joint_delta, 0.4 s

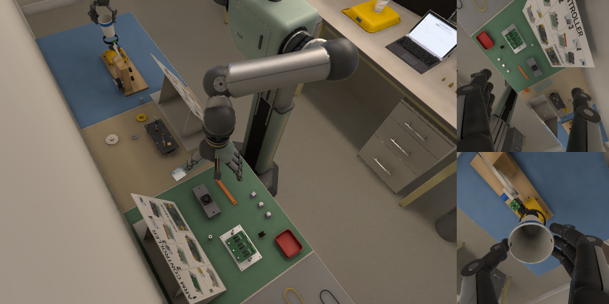R joints 102 70 -117 39 -82 16 98, 429 -748 1129, 1 0 -100, 78 -62 0, 66, tips 0 -45 145, 23 36 146, 0 38 147, -23 36 147. L joints 144 36 -144 85 -79 42 -96, 560 363 1364, 0 0 -100, 77 -63 0, 126, tips 0 76 145, 23 -74 147, 0 -74 147, -23 -74 147. Torso joints 936. Base. Camera 848 704 2160, -38 -38 -84, -80 60 8

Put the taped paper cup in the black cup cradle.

R497510506516509493508496t500501500i500499500m500497500r500500500 L500500500501500500500500 B500500500
